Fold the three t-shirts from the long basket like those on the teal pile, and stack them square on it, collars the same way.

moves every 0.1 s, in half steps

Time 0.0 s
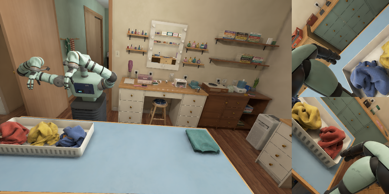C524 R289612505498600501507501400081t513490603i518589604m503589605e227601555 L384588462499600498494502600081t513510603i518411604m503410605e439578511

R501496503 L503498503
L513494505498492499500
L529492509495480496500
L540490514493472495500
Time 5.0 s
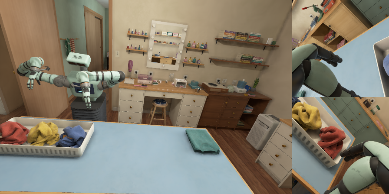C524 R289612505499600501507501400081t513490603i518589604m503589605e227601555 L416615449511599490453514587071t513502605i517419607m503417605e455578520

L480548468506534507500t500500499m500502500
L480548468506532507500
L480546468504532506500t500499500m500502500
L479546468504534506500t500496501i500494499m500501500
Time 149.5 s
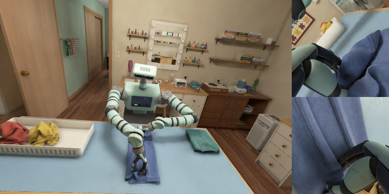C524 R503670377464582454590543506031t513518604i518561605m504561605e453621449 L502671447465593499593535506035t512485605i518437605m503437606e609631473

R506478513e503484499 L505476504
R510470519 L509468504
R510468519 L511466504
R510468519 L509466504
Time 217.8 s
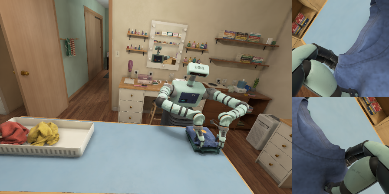C524 R613664438493598520527522406038t513514604i518564605m503565606e542608481 L656665436501598518514482597045t513492604i518434605m503436605e716607494

Lt501500500
Lt500496500
R500496500498500499500 Lt500495500i500497500
R499490493490500498500 L500492494491500501500i500498500
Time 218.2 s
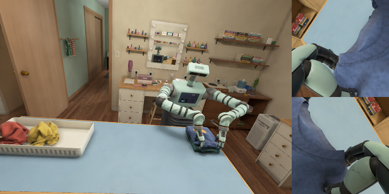C524 R613664437493598519528520406039t513513604i518565605m503565606e542608481 L656665436501598517514483597044t513489604i518431605m503435605e716607494

R500484485481500494500 L502484486480500503500t500497500i500499500
R500480483477500493500 L500480483475500503500i500503500
R500480483474500494500 L500480483474500505500i500504500
R499480482474500494500 L502480484474500505500
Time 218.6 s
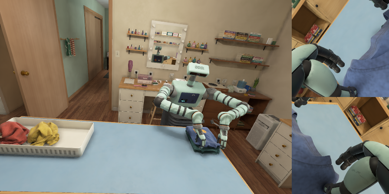C524 R613661432498600501528501404040t513513604i518565605m503565606e539609482 L657661431498600499514501599041t513487604i518433605m503435605e719608495

R500478483477500493500 L502478484477500504500i500502500
R500460494489500496500 L500460494
R499438508502500501500 L499438508503500499500
R498426514509500504500 L498426514510500497500
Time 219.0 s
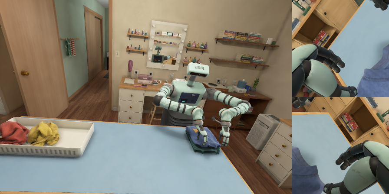C524 R613651431499600496528496404040t513513604i518565605m503565606e537606483 L657651430498600494515507599040t513487604i518434605m503435605e721605496

R499426519511500504500t500499500i500501500m500501500 L498424516512500498500t500501500i500499500m500499500
R492432529511496504500 L503432529512504498500
R485442542511492504500t500498500i500502500m500502500 L508442544512508496500t500502500i500498500m500498500
R482446549511490504500 L509444551512510496500
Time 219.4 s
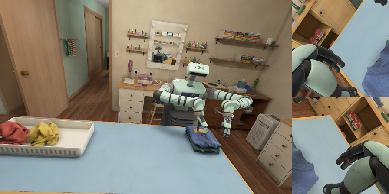C524 R611637438496600503532505405042t513512604i518567605m503567606e536596485 L658638437500600502518498598043t513488604i518433605m503433605e722595498

R481446553511490504500i500502500m500502500 L512444555512510498500t500502500i500498500m500498500
R481444553511490504500t500498500i500502500m500502500 L512446555512510498500m500498500
R482444551513490505500 L511446554512510496500t500502500i500498500m500498500
R482446551513492505500t500498500i500502500m500502500 L511446554512510496500m500498500
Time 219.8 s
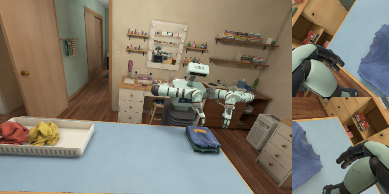C524 R606625450492599511538513409046t513510604i518569605m503569606e531588489 L661626449502599510526490596046t513490604i518431605m503431605e726587503

R483446553511492504500 L509446553512510496500t500502500
R483446553511490504500t500498500i500502500m500502500 L509444553512510496500t500502500i500498500m500498500
R482446551513490505500 L511444554512508496500
R482446551513490505500t500498500i500502500m500502500 L511446554512510496500t500502500i500498500m500498500
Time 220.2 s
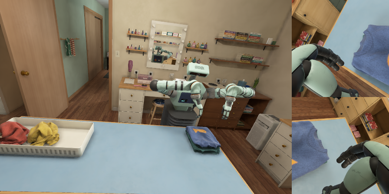C524 R602613461488598519544522413050t512508604i518570605m503571605e528580494 L663614461506598518532481593050t513492604i518429605m503429605e729580509

R482446549511490504500 L509448551512510496500
R489464532507494503500 L506466533
L502486512
hold
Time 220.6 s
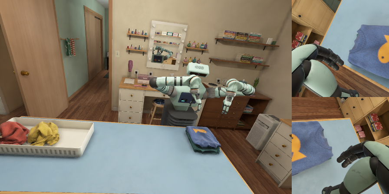C524 R600607467486597522547526416052t512507604i518572605m503572605e526575497 L664609466507597522535477591052t513493604i518428605m503428605e729576512

hold
hold
B500498500
B500495500
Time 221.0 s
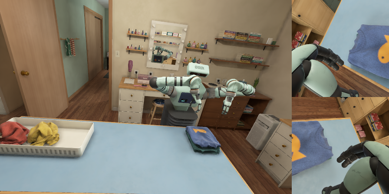C524 R600607467485596522547526416052t512507604i518572605m503572605e526575497 L664609466507597522535477591052t513493604i518428605m503428605e729576512

B500491500
B500486500
L495498502 B499481500
B499478500
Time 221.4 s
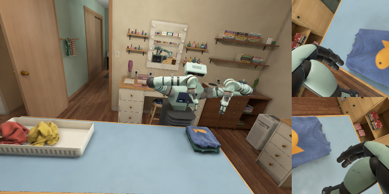C524 R593607466485596522547527416052t512507604i518572605m503572605e520575496 L657609466507597522535476591052t513493604i518428605m503428605e723576512

B500474500
B500470500
B499466500
B499462499
